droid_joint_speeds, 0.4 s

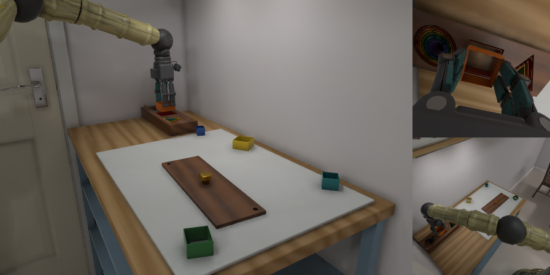R joints 127 -12 -26 63 29 -71 14, 946 -249 96, 0 0 -100, -52 -86 0, 60. Torso joints 455. Base. Camera -43 -1012 358, 82 48 -32, 50 -87 -2

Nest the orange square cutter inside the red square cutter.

[-0.05, 0.00, 0.02, 0.04, 0.00, 0.09, -0.01, 0.50, 0.000, 0.000, 0.000, 0.000]
